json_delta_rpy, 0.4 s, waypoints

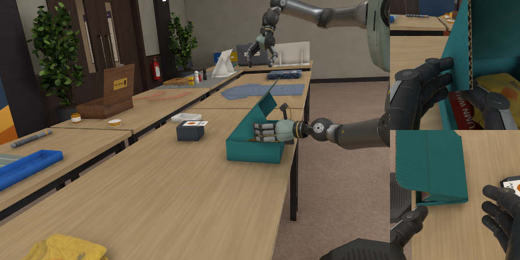R 544 -201 347, 13 56 -82, 99 -2 15, 72, tips 0 -46 145, 23 44 147, 0 44 147, -23 45 147. L 501 122 132, 95 -30 -12, -30 -95 1, 0, tips 0 6 145, 23 -10 147, 0 -10 147, -23 -15 143. Base. Camera 297 1179 480, 38 -88 -30, -92 -37 -9

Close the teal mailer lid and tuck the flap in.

{"right": {"position": {"x": -3.4, "y": 62.7, "z": -8.8}, "rotation": {"roll": -3.0, "pitch": -0.9, "yaw": -0.2}, "thumb": {"thumb_x": 0.0, "thumb_y": -0.1, "thumb_z": 0.0}, "index": {"index_x": 0.0, "index_y": -0.3, "index_z": 0.1}, "middle": {"middle_x": 0.0, "middle_y": 0.2, "middle_z": 0.0}, "ring": {"ring_x": 0.0, "ring_y": 0.3, "ring_z": 0.0}}, "left": {"position": {"x": -0.5, "y": -1.4, "z": -4.2}, "rotation": {"roll": 0.8, "pitch": 0.9, "yaw": -0.5}, "thumb": {"thumb_x": 0.0, "thumb_y": -27.0, "thumb_z": -18.8}, "index": {"index_x": 0.0, "index_y": 17.0, "index_z": -6.1}, "middle": {"middle_x": 0.0, "middle_y": 19.7, "middle_z": -9.7}, "ring": {"ring_x": 0.0, "ring_y": 0.3, "ring_z": -0.1}}}
